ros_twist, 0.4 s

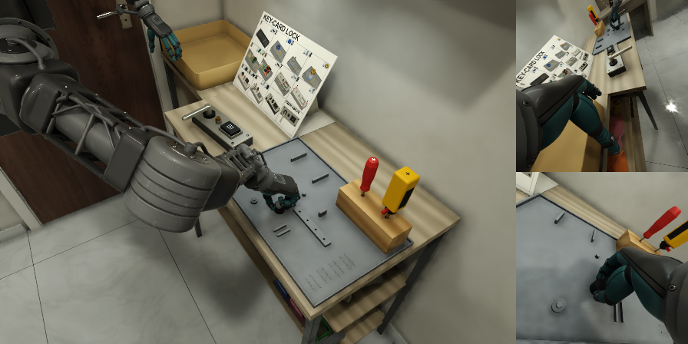R 468 -372 31, -1 0 -100, 97 -26 -1, 22, tips 15 29 124, 24 66 125, 6 65 126, -10 40 65. L 453 394 149, 0 0 -100, -42 91 0, 96, tips 15 12 123, 21 -106 124, 4 -106 125, -13 -107 122. Base. Camera 93 -871 783, 37 60 -71, 85 -53 -1

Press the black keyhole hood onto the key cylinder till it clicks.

right_twist: {linear: {x: 0.000, y: 0.001, z: 0.071}, angular: {x: 0.00, y: 0.00, z: 0.00}}
right_gripper: {position: 0.006}
right_thumb: {thumb_x: 0.002, thumb_y: 0.014, thumb_z: -0.006}
right_index: {index_x: -0.003, index_y: -0.010, index_z: -0.003}
right_middle: {middle_x: 0.000, middle_y: -0.009, middle_z: -0.004}
right_ring: {ring_x: 0.000, ring_y: 0.000, ring_z: -0.007}
left_twist: {linear: {x: 0.000, y: 0.000, z: 0.000}, angular: {x: 0.00, y: 0.00, z: 0.00}}
left_gripper: {position: 0.096}
left_thumb: {thumb_x: 0.000, thumb_y: 0.000, thumb_z: 0.000}
left_index: {index_x: 0.000, index_y: 0.000, index_z: 0.000}
left_middle: {middle_x: 0.000, middle_y: 0.000, middle_z: 0.000}
left_ring: {ring_x: 0.000, ring_y: 0.000, ring_z: 0.000}
cmd_vel: {linear: {x: 0.000, y: 0.000}, angular: {z: 0.000}}
